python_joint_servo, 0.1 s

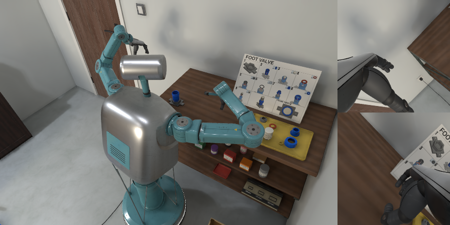R joints 108 67 -78 132 -111 78 -123, 504 -236 81, 1 1 -100, 99 17 2, 30, tips 16 16 107, 15 80 110, 6 44 74. L joints 105 70 -31 116 89 -115 39, 439 368 262, 0 0 -100, -100 0 0, 96, tips 15 12 123, 21 -106 124, 4 -106 125. Torso joints 154. Base. Camera -436 -739 999, 51 54 -67, 66 -75 -10
right.servo_j([1.891, 1.171, -1.359, 2.298, -1.935, 1.360, -2.154])
right.gripper.move(0.030)
right.move_thumb(0.016, 0.016, 0.107)
right.move_index(0.015, 0.080, 0.110)
right.move_middle(0.006, 0.044, 0.074)
left.servo_j([1.836, 1.228, -0.542, 2.022, 1.547, -2.012, 0.679])
left.gripper.move(0.096)
left.move_thumb(0.015, 0.012, 0.123)
left.move_index(0.021, -0.106, 0.124)
left.move_middle(0.004, -0.106, 0.125)
torso.move(0.154)
base.move(0.000, 0.000, 0.000)

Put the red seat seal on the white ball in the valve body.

right.servo_j([1.894, 1.288, -1.406, 2.229, -1.972, 1.330, -2.177])
right.gripper.move(0.025)
right.move_thumb(0.016, 0.020, 0.107)
right.move_index(0.015, 0.075, 0.109)
right.move_middle(0.006, 0.044, 0.071)
left.servo_j([1.832, 1.229, -0.544, 2.024, 1.545, -2.009, 0.679])
torso.move(0.155)
